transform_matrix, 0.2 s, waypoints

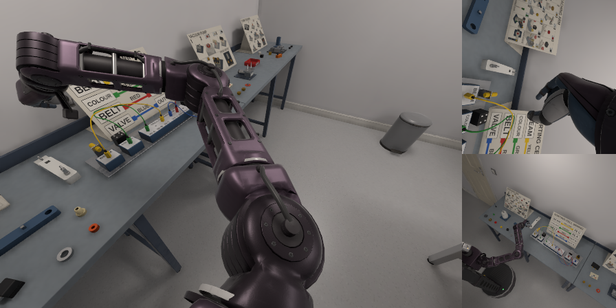R 629 -290 277, 45 -58 -68, 80 60 2, 15, tips 13 20 105, 13 59 105, 5 36 62, -8 33 55, -18 33 50. Base. Head -68 44. Camera 82 -79 493, 27 -67 -70, -93 -38 0
matrix: -0.398 0.798 0.452 0.629 0.554 0.602 -0.576 -0.290 -0.732 0.022 -0.681 0.277; gripper: 0.015; thumb: 0.013 0.020 0.105; index: 0.013 0.059 0.105; middle: 0.005 0.036 0.062; ring: -0.008 0.033 0.055; little: -0.018 0.033 0.050
base: 0.000 0.000 0.000
head: -1.186 0.768

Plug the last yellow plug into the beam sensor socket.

done
